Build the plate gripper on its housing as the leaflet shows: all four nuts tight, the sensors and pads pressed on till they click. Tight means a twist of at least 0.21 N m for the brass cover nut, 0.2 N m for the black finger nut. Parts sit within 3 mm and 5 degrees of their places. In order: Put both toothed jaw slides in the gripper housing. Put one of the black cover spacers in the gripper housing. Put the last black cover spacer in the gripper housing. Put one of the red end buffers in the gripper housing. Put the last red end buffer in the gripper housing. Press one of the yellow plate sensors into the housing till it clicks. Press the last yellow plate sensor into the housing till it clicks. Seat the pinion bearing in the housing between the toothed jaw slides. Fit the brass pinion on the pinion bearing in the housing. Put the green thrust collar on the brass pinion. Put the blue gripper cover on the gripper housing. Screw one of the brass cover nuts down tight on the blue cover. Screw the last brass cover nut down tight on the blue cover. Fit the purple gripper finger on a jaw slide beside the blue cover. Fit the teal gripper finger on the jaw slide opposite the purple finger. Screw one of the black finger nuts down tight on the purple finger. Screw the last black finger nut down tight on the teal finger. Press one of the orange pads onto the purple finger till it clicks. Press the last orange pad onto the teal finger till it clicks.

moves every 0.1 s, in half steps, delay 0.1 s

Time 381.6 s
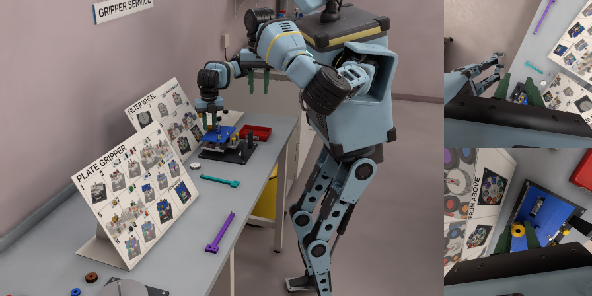C526 R484685669499600500598500518027e521639737 L526614573501600500401501513032e565593516

R500500500
hold
R501502497500474500500
R499500498500428500500
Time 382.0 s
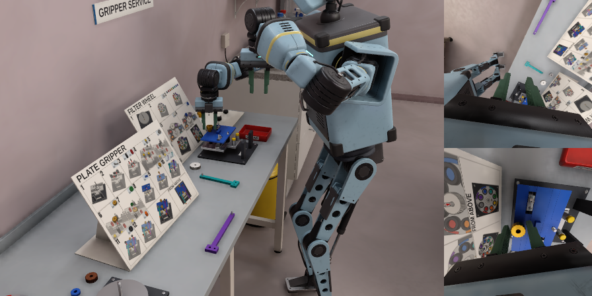C526 R484685669499600500600501499035e521640736 L527614574500600500401500513032e565593516

R500498500500396500500e490474507
R500498500500386500500
R500500500500386500500
R500502500500386500500
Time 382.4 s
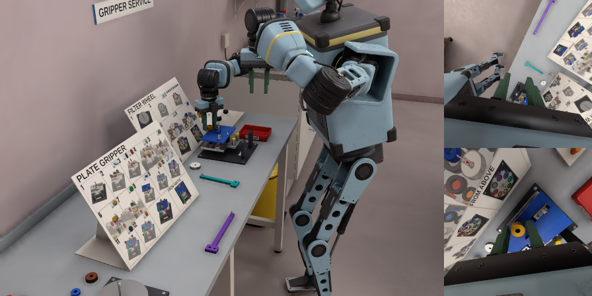C526 R484685669499600500578500563035e520636737 L527614574500600500401500513032e565593516

R500500500500384500500
R500498500500384500500e493476504
R500500500500386500500
R500500500502386499500
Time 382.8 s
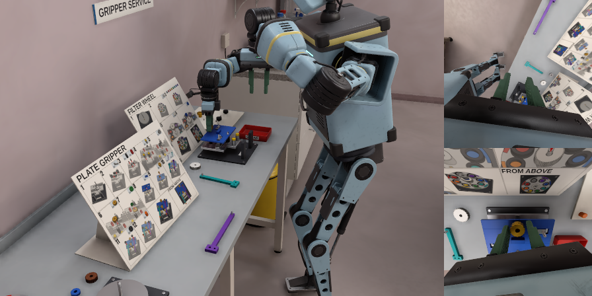C526 R484685669499600500501500600035e518632738 L527614574501600500401501513032e565593516

R500502500502386499500
R500498500500386500500
R501500502499386498500e493480504
R500498500500386500500
